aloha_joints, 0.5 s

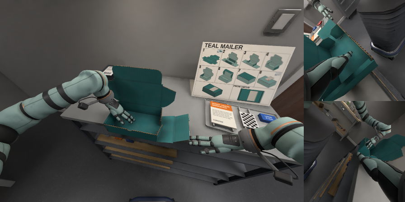R joints 12 70 7 143 116 -84 8, 338 -219 871, 2 5 -100, 35 93 5, 25, tips 47 87 62, 23 121 81, 4 128 86. L joints 73 59 -47 105 125 -107 -6, 492 176 864, 6 35 -93, 12 93 36, 25, tips 47 -87 63, 22 -121 81, 3 -129 85. Torso joints 156. Base. Head 0 31. Camera 207 -2 1269, 70 0 -71, 0 -100 0
[1.266, 1.025, -0.828, 1.832, 2.183, -1.859, -0.096, 0.31, 0.047, -0.087, 0.063, 0.022, -0.121, 0.081, 0.003, -0.129, 0.085, 0.204, 1.222, 0.129, 2.502, 2.017, -1.459, 0.139, 0.31, 0.047, 0.087, 0.062, 0.023, 0.121, 0.081, 0.004, 0.128, 0.086, 0.156, 0.000, 0.000, 0.000, -0.001, 0.549]

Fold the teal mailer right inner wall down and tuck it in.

[1.281, 1.012, -0.868, 1.823, 2.161, -1.889, -0.069, 0.13, 0.047, -0.087, 0.063, 0.022, -0.120, 0.081, 0.004, -0.111, 0.100, 0.485, 1.316, -0.022, 2.492, 2.095, -1.479, 0.291, 0.32, 0.047, 0.087, 0.062, 0.023, 0.120, 0.081, 0.003, 0.130, 0.084, 0.156, 0.000, 0.000, 0.000, -0.003, 0.549]
